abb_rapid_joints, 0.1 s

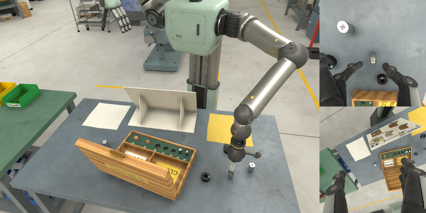R joints 169 32 -136 108 -84 59 51, 416 -249 608, 0 0 -100, 0 100 0, 126, tips 0 -75 145, 23 74 147, 0 74 147, -23 74 147. L joints 87 57 -121 86 -56 1 -53, 504 430 80, 0 0 -100, 99 14 0, 46, tips 0 32 145, 23 -102 129, 0 -31 147, -23 -102 129. Torso joints 908. Base. Camera 1169 538 919, -64 -47 -61, -55 83 -7
T_ROB_R: MoveAbsJ [168.6,31.6,-136.3,107.8,-84.0,59.2,51.4], vmax, fine, tool0;
T_ROB_R: g_MoveTo 126.1;
T_ROB_R: Set_thumb [0.0,-75.3,145.1];
T_ROB_R: Set_index [23.0,73.6,146.7];
T_ROB_R: Set_middle [0.0,73.6,146.7];
T_ROB_R: Set_ring [-23.0,73.6,146.7];
T_ROB_L: MoveAbsJ [87.2,57.4,-121.2,86.0,-56.1,0.5,-52.8], vmax, fine, tool0;
T_ROB_L: g_MoveTo 45.6;
T_ROB_L: Set_thumb [0.0,32.1,144.9];
T_ROB_L: Set_index [23.0,-102.4,129.3];
T_ROB_L: Set_middle [0.0,-31.2,147.0];
T_ROB_L: Set_ring [-23.0,-102.4,129.0];
Set_torso [908.5];
Set_base [0.0,0.0,0.0];

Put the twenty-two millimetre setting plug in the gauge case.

T_ROB_R: MoveAbsJ [168.5,31.6,-136.3,107.7,-84.0,59.2,51.3], vmax, fine, tool0;
T_ROB_L: MoveAbsJ [86.8,57.1,-121.2,85.6,-55.9,0.5,-52.8], vmax, fine, tool0;
T_ROB_L: g_MoveTo 45.7;
T_ROB_L: Set_thumb [0.0,31.8,145.0];
T_ROB_L: Set_index [23.0,-102.0,129.6];
T_ROB_L: Set_middle [0.0,-31.2,147.1];
T_ROB_L: Set_ring [-23.0,-102.3,129.2];
Set_base [0.1,-0.1,0.0];
